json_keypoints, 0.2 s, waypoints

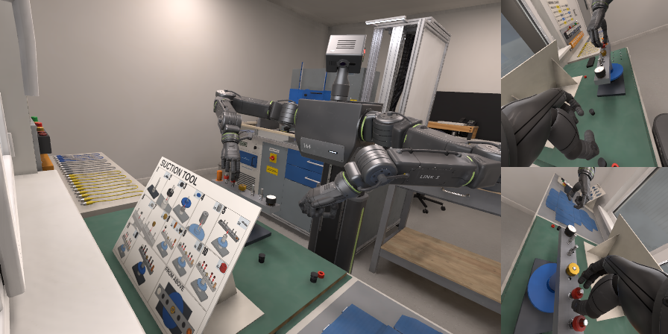R 441 -133 993, 0 0 -100, 55 84 0, 26, tips 12 20 104, 20 59 106, 6 59 105, -9 34 55, -18 32 50. L 441 211 982, -21 -15 -96, -57 82 0, 17, tips 14 -19 90, 14 -60 92, 5 -37 62, -8 -34 55, -18 -33 50. Base. Camera 998 533 1273, -66 -70 -27, -74 67 8
{"right": {"points": [441.4, -132.8, 1113.3, 428.7, -151.8, 993.3, 453.8, -113.4, 993.3], "thumb": [12.0, 20.3, 104.3], "index": [20.1, 59.0, 105.7], "middle": [5.8, 58.6, 105.4], "ring": [-8.6, 34.0, 55.1], "little": [-18.3, 32.5, 49.9]}, "left": {"points": [466.1, 229.2, 1097.8, 430.0, 225.8, 981.9, 451.1, 195.7, 982.1], "thumb": [14.1, -19.0, 90.5], "index": [13.9, -60.1, 91.6], "middle": [5.4, -36.6, 61.9], "ring": [-8.4, -33.7, 55.1], "little": [-17.6, -33.0, 50.1]}, "base": [0.0, 0.0, 0.000]}

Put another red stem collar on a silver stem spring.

{"right": {"points": [466.1, -136.1, 1129.6, 453.8, -156.6, 1009.6, 477.7, -115.4, 1009.5], "thumb": [12.1, 19.1, 104.3], "index": [20.0, 59.1, 105.7], "middle": [5.8, 59.7, 105.4], "ring": [-8.6, 33.5, 55.5], "little": [-18.0, 32.5, 49.9]}, "left": {"points": [465.9, 229.4, 1097.8, 429.6, 226.2, 982.0, 451.0, 195.7, 982.1], "thumb": [13.3, -18.5, 90.5], "middle": [5.4, -36.7, 61.5], "ring": [-8.4, -33.8, 55.0], "little": [-17.8, -33.0, 49.7]}, "base": [0.0, 0.1, 0.000]}
